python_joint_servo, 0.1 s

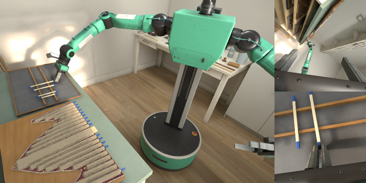R joints 43 86 -68 77 81 -37 23, 530 -774 28, 45 -21 -87, -42 -91 0, 7. L joints 24 65 -40 88 -21 60 -158, 566 335 127, 26 -96 -8, 57 8 82, 110. Torso joints 655. Base. Camera 1128 102 628, -75 -33 -57, -46 89 8
right.servo_j([0.754, 1.499, -1.193, 1.337, 1.407, -0.637, 0.394])
right.gripper.move(0.007)
left.servo_j([0.422, 1.136, -0.694, 1.540, -0.364, 1.055, -2.757])
left.gripper.move(0.110)
torso.move(0.655)
base.move(0.000, 0.000, 0.000)

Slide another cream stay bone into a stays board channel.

right.servo_j([0.756, 1.502, -1.192, 1.339, 1.407, -0.640, 0.394])
right.gripper.move(0.000)
